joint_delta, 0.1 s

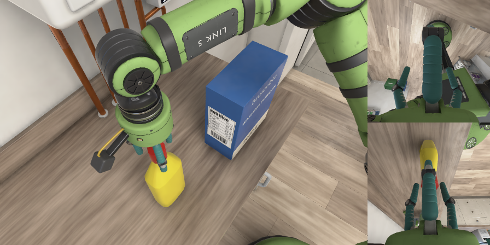R joints -28 136 29 92 -51 82 -55, 465 -330 244, 0 0 -100, -97 23 0, 60. L joints 115 7 -75 79 113 -111 80, 413 -25 321, 0 0 -100, 0 -100 0, 102. Torso joints 756. Camera 409 -100 669, -1 -57 -82, -99 10 -6

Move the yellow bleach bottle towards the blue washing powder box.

R497499498505497492503500
